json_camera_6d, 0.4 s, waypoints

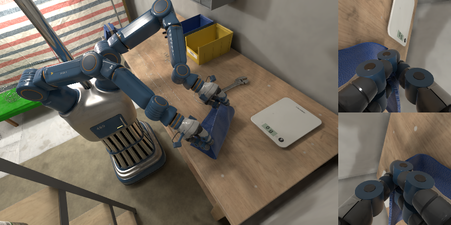R 138 103 588, 84 54 1, -26 39 88, 0, tips 0 -6 117, 20 3 117, -17 8 120. L 228 -41 676, 84 55 2, 27 -38 -88, 0, tips 0 5 116, 19 -2 117, -19 -7 119. Camera 642, -14 -59 -80
{"right": {"position": [0.138, 0.103, 0.588], "rotation": [-0.474, 0.747, -0.466, -0.261, 0.386, 0.885], "gripper": 0.000, "thumb": [0.000, -0.006, 0.117], "index": [0.020, 0.003, 0.117], "middle": [-0.017, 0.008, 0.120]}, "left": {"position": [0.228, -0.041, 0.676], "rotation": [0.477, -0.745, 0.466, 0.269, -0.381, -0.885], "gripper": 0.000, "thumb": [0.000, 0.005, 0.116], "index": [0.019, -0.002, 0.117], "middle": [-0.019, -0.007, 0.119]}}

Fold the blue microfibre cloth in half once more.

{"right": {"position": [0.119, 0.110, 0.620], "rotation": [-0.473, 0.750, -0.462, -0.289, 0.363, 0.886], "gripper": 0.000, "thumb": [0.000, 0.010, 0.105], "index": [0.015, -0.006, 0.112], "middle": [-0.015, -0.006, 0.111]}, "left": {"position": [0.210, -0.033, 0.709], "rotation": [0.473, -0.748, 0.467, 0.297, -0.364, -0.883], "gripper": 0.000, "thumb": [0.000, -0.007, 0.108], "index": [0.015, 0.003, 0.114], "middle": [-0.015, 0.003, 0.114]}}
